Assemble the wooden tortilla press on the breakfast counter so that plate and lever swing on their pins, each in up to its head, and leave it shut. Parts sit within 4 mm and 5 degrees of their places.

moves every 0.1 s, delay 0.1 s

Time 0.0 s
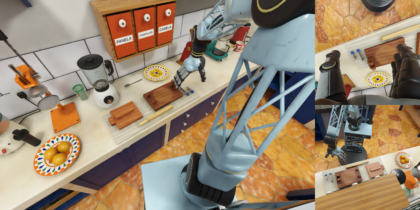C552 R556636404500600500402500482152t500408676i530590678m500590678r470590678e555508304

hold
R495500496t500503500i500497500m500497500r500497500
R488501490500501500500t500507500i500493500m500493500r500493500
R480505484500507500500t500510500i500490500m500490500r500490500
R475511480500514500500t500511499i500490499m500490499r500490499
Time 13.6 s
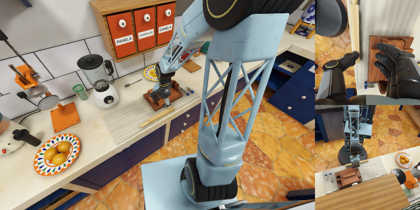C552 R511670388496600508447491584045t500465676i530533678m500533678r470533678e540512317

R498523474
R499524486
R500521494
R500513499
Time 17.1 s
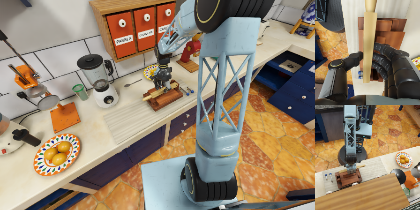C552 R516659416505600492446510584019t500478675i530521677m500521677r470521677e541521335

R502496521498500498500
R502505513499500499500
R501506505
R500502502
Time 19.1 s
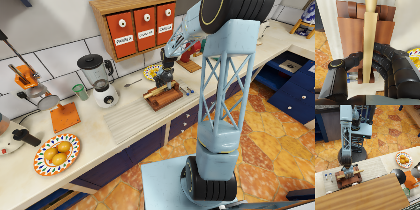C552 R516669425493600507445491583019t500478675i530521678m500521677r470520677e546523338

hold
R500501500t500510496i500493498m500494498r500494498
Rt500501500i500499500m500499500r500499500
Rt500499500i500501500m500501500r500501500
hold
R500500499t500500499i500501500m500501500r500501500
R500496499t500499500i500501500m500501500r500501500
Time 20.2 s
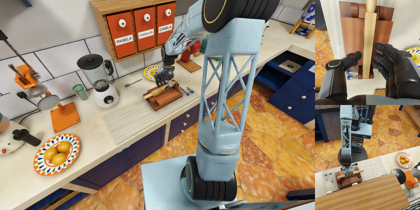C552 R518663425494600507442491581035t500470675i530529678m500528678r470528678e546521336

R540484509499472499500
R547493511499467498500t500498500
R550500512499464498500
R551503512499462498500
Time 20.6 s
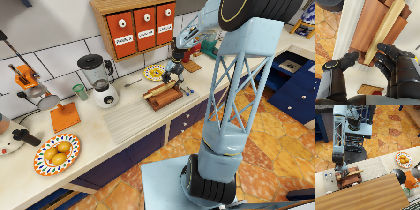C552 R537658429494600502411493545048t500464676i530534678m500535678r470534678e560522335

R553507512500461498500
R554510512500461497500
R553514512501461497500
R552518512501461497500
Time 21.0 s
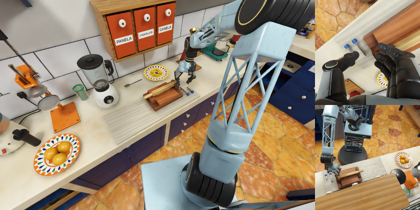C552 R556661433496600499400496498048t500464676i530534678m500535678r470534678e570526338

R548524510501465498500
R541529509501470498500
R530533506501478498500
R519533504501486499500
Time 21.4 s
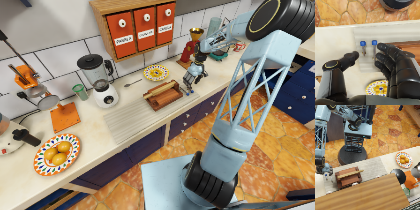C552 R575671437499600499412498452048t500464676i530534678m500535678r470534678e584534343

R509530502501493499500
R504525501501497499500
R500516500
hold
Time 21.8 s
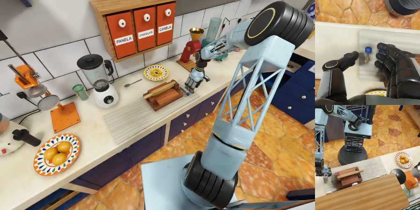C552 R579683438500600500418499443048t500464676i530534678m500535678r470534678e589541349

R500501499
hold
Rt500501500i500499500
R499505500500499500500t500504500i500496500m500496500r500496500
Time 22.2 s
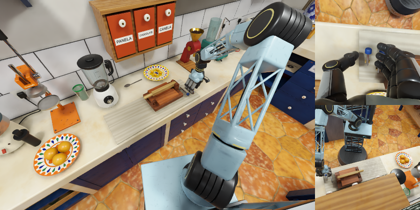C552 R579684438500600500418500443048t500464676i530534678m500535678r470534678e589541349

R499512500500498500500t500508500i500492500m500493500r500493500
R499516500500497500500t500510500i500490500m500490500r500490500
R500515500t500512500i500489500m500489500r500489500
R500511500501499500500t500512500i500488500m500488500r500489500
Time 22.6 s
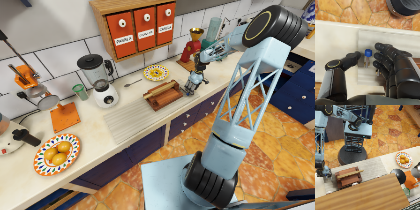C552 R578689438500600500419500441033t500471676i530526678m500527678r470527678e590543351

R500507500t500512500i500489500m500488500r500489500
R500504500t500503499i500498499m500499500r500499500
Rt500507497i500499499m500497498r500499499
Rt500512494i500497498m500493497r500498498
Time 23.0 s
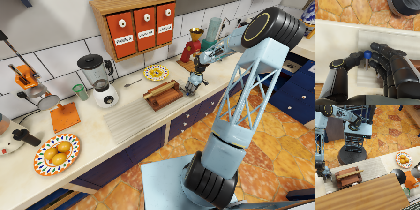C552 R578691438500600501420500440019t500478676i530517677m500521678r470518678e590545352

Rt500514494i500495498m500492497r500495498
Rt500514495i500494498m500489497r500494498
hold
Rm500488496
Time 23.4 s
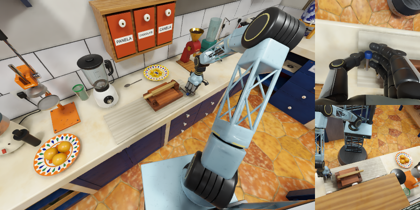C552 R578691438500600501420500440017t500481675i530512676m500522678r470516676e590545352

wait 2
R499501499
R498500498
R498493498
R497483497
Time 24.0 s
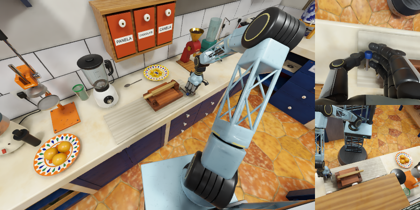C552 R578691438499600500420500441018t500481675i530511675m500522678r470515676e590545352

R493474494m500485495
R487471489
R478472482
R470474475
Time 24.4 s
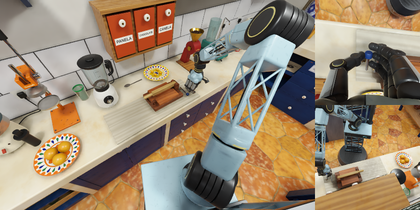C552 R574681434500600501420501441017t500482675i530511675m500523678r470515676e586536345

R467476472499501500500
R468478473
R471481476
R475484479
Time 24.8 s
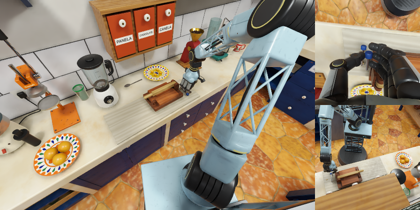C552 R561671424500600501419501441017t500482675i530511675m500523678r470515676e578526336

R481492486
R486502494
R492506499
hold
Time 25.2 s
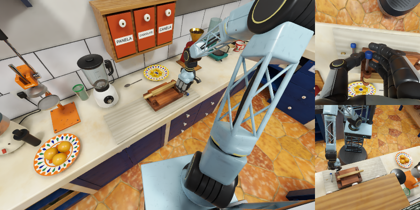C552 R554669419500600501419501441017t500482675i530511675m500523678r470515676e575524334

hold
hold
hold
R499499501501500501500
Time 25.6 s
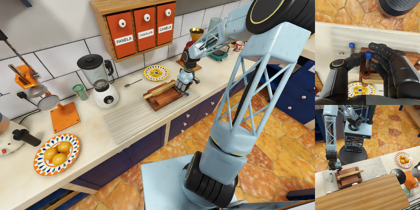C552 R553670419500600500419500441017t500482675i530511675m500523678r470515676e575525334

R498498503503500502500
R497498504503500502500
R497499505
R497500505
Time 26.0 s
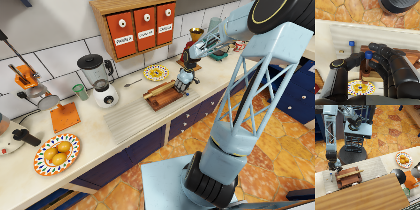C552 R552669420498600503419500441017t500482675i530511675m500523678r470515676e576524334

R497500505
R497500504i500499500m500484495r500496499
R497500505
R497500505
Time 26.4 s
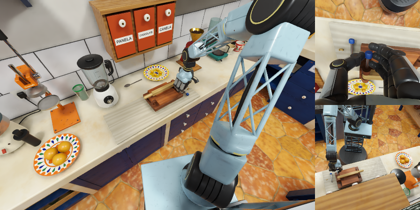C552 R551669422498600503419500441018t500482675i530511675m500523678r470515676e576525335

R497500505
R496500505
R496500505
hold
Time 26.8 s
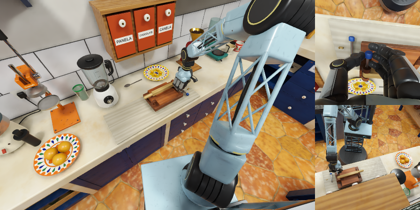C552 R550669424498600503419500441018t500482675i530510675m500523679r470515676e575526337

Rt500511496m500483494
R500499500
hold
Rt500510497i500499500m500485495
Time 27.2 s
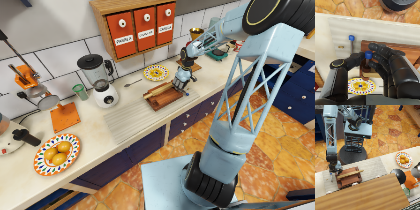C552 R549669425498600503419500441018t500482675i530510675m500523678r470515676e575526337

R499500500t500505499m500493498r500498500
R499500499t500500499i500501500m500501500r500501500
R499500499t500500499
R499500499t500499499i500502500m500501500r500501500
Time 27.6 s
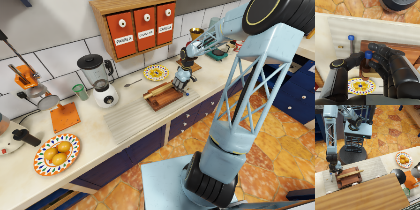C552 R549669425498600503419500441020t500480675i530510675m500524679r470515677e575526337

Ri500502500r500501500
R499500499t500498500i500503500m500501500r500503500
R502499495t500494500i500508501m500505499r500507500
R507499488t500491501i500512502m500507499r500509501
